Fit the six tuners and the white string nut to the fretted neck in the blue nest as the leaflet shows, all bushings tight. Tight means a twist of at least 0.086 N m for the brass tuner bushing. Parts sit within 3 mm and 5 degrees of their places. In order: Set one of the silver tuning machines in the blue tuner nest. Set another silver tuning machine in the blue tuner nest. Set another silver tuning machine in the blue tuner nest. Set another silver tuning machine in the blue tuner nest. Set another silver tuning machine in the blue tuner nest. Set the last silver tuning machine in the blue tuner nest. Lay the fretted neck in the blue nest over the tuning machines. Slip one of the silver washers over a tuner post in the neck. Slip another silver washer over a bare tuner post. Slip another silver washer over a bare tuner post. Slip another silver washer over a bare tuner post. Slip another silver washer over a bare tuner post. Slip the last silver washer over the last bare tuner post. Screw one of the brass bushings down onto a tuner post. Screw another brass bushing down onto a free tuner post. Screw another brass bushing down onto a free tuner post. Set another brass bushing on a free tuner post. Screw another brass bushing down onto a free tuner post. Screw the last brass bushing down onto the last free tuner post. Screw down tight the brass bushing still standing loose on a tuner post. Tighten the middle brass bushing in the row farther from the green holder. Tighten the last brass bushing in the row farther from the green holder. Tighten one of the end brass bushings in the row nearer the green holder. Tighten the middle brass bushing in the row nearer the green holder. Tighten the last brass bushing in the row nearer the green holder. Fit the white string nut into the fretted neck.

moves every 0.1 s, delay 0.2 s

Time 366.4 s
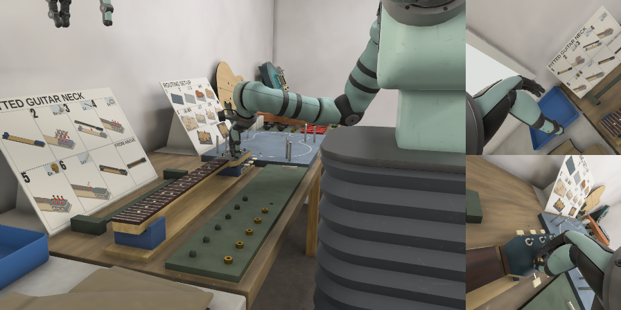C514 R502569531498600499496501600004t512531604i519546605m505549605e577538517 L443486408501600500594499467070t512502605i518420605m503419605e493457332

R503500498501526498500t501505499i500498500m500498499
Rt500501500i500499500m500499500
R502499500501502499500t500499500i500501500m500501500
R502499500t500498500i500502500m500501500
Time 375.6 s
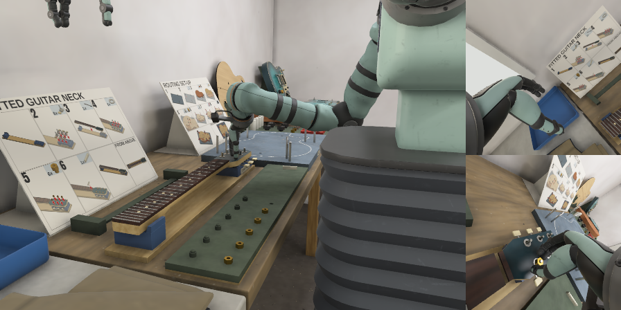C514 R501569531499600502469498595021t513523605i520556605m505556605e583534527 L443486408501600500594499467070t512502605i518420605m503419605e493457332

R502499500499445500500e524454547
R502498500499445500500e517454538
R502499499498446500500e507454530
R501499499498449500500
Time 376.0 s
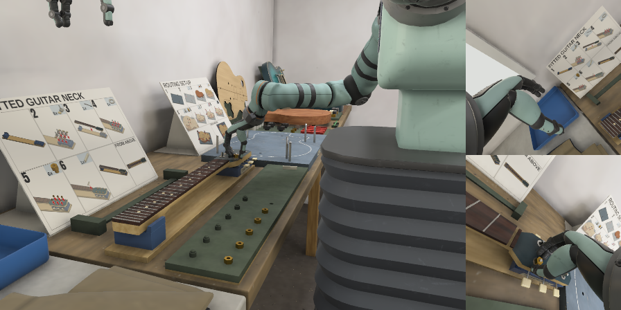C514 R502569530500600501409500541020t513523605i520556605m505556605e593514548 L443486409501600500594499467070t512502605i518420605m503419605e493458332

R501499500498452500500
R501499502499454500500
R500499503499455501500i500501501
R500499501499454500500
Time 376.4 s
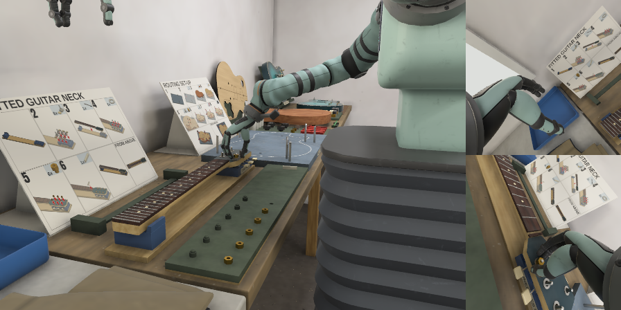C514 R502569530501600500406501466020t513523605i520556605m505556605e589498556 L443486409501600500594499467070t512502605i518420605m503419605e493457332

R500499499499450500500
R500499499499447500500i500501500
R500499499499446500500
R500499499500446500500
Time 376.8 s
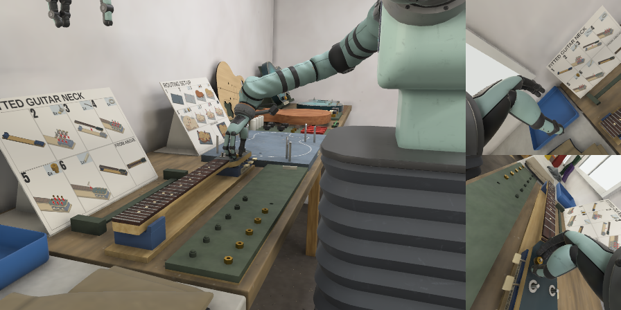C514 R502569530500600500453500412020t513523605i520556606m505556605e577501552 L443486409501600500594499467070t512502605i518420605m503419605e493457332

R500499499501446500500
R500499499501449500500t499499500i500499500
R500498499501458499500
R501498499501471499500t498498500
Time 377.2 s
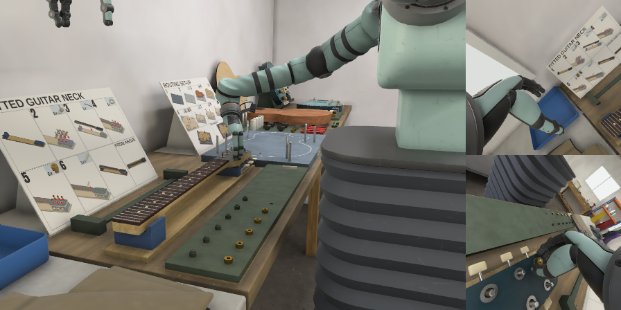C514 R502569530499600499532500405020t514523605i520557606m505556605e559502544 L443486409501600500594499467070t512502605i518420605m503419605e493457332

R501498499500486500500
R501498500500496500500t500499500
hold
Rt501505500i500495500m500496500
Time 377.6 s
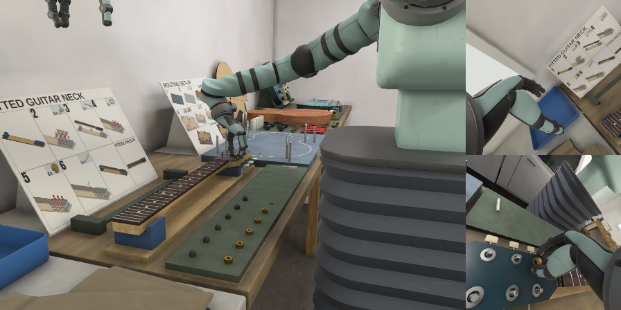C514 R502569530500600499563499422021t512522605i520556606m505556605e553501541 L443487408501600500594499467070t512502605i518420605m503419605e493457332

Rt500506500i500494500
Rt500506500i500494500m500495500
Rt500505500i500495500m500495500
Rt500501500m500495500
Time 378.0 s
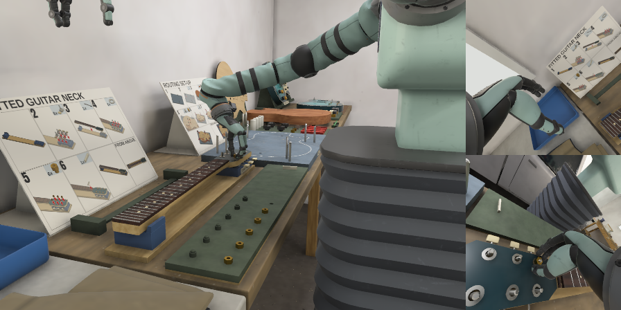C514 R502569530500600500563500423012t513526605i520551606m505552605e553501540 L443486408501600500594499467070t512502605i518420605m503419605e493457332

Rt500504499i500498499m500500499
Rt500508497i499496498m500499499
Rt501511496i499496498m500499498
Rt501510497m500498499
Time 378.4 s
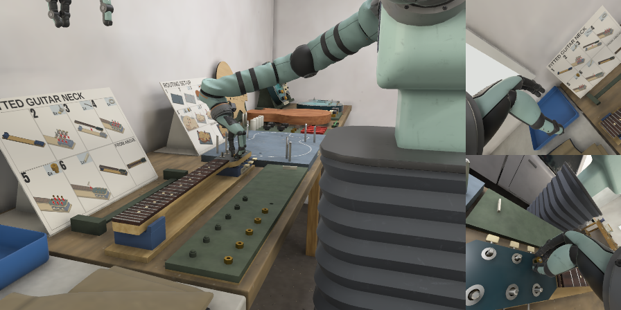C514 R502569530500600500563500423008t513528604i520549605m505549605e553501541 L443486408501600500594499467070t512502605i518420605m503419605e493457332

Ri499494498m500497499
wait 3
Rt501506499i499496499m500499500
Rt501506498
R501498498
Rt501507498
hold
hold
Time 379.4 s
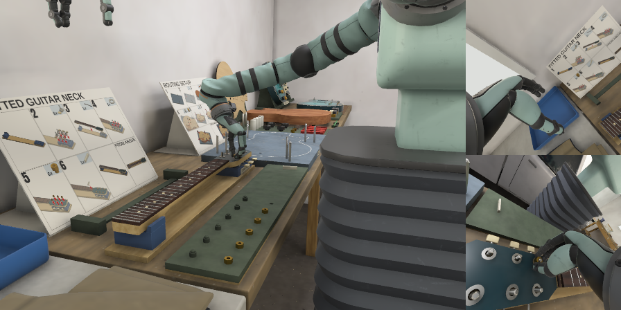C514 R502569530500600500563500423008t513528604i520549606m505549605e553501541 L443486409501600500594499467070t512502605i518420605m503419605e493457332

R502499499500512500500
R502499499500525500500e514499511
R502499499500536500500t501508498m500498499
R502499499500544500500t502509498
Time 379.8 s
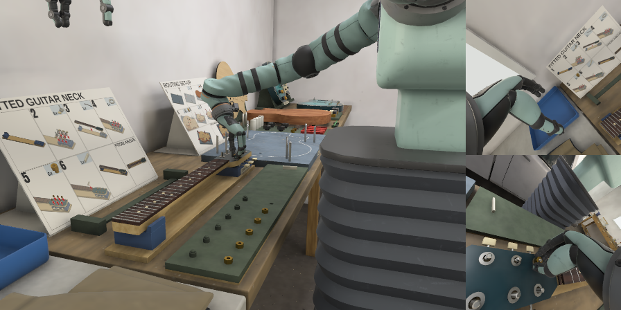C514 R502569530500600500548500412008t512528605i520548605m505549605e557501543 L443487408501600500594499467070t512502605i518420605m503419605e493457332

R501499499500548500500t503510497
R501499499499549501500t503511497i500496499m500497499
R501499500499549501500
R501499499499549500500m499497498e536491513
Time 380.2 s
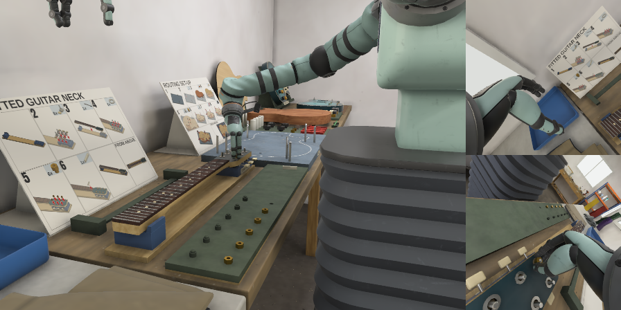C514 R502569530501600500479500402007t512528605i520547605m506549605e573501551 L444486409501600500594499467070t512502605i518420605m503419605e493457332

R501499499500550500500
R501499500501549501500i499496499m499495498
R501499498500546501500e518495504
R501499497499543501500e519516496
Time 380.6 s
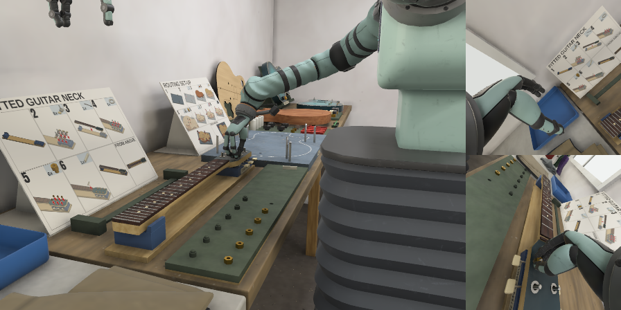C514 R502569530501600501417501444004t512531604i520546605m505549604e586495556 L443486408501600500594499467070t512502605i518420605m503419605e493457332

R501499498499544501500e518531489
R501499499500547501500
R501498499501550501500
R500498499502550501500
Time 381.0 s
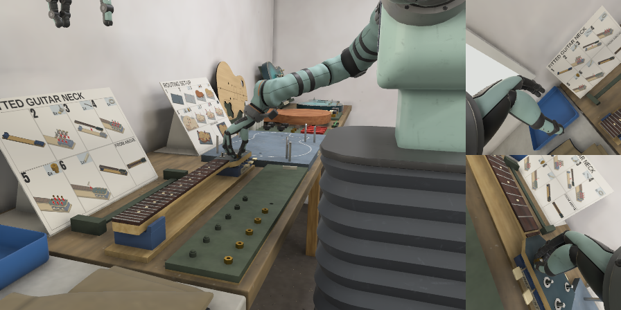C514 R502569530501600498400501508003t511531604i520545605m505549605e593506553 L443486409501600500594499467070t512502605i518420605m503419605e493457332

R500499499502550500500
R500499499501550500500
R500498500501550500500
R500498500501550499500t504507498i499496498m500494497
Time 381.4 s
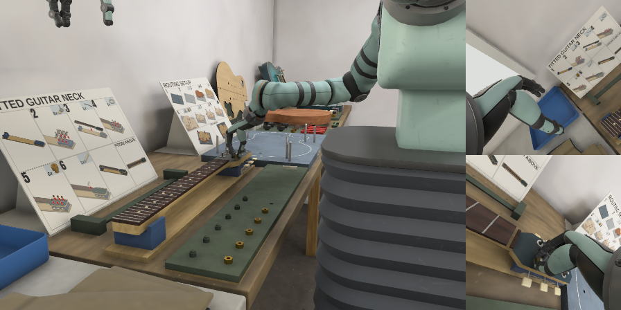C514 R502569531499600498441501581003t512531604i520545605m505549605e588524539 L443486409501600500594499467070t512502605i518420605m503419605e493457332

R501498499501549499500
R500498499502549500500
R501498499502543499500
R502499499501533498500t502508498m500497499e469505448
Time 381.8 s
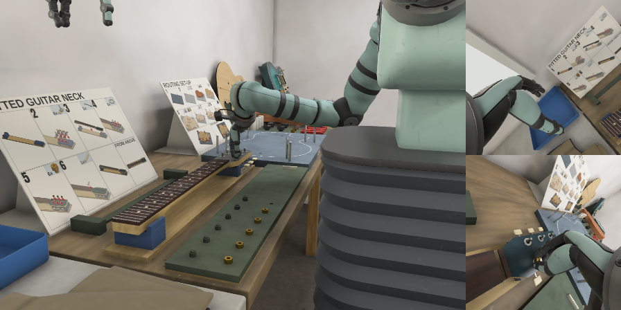C514 R502569531498600499504501600003t513531604i520545605m505547604e575539513 L443486408501600500594499467070t512502605i518420605m503419605e493457332

R502499499501520499500e479501467
hold
hold
R502499500501500499500i498495498m500495498
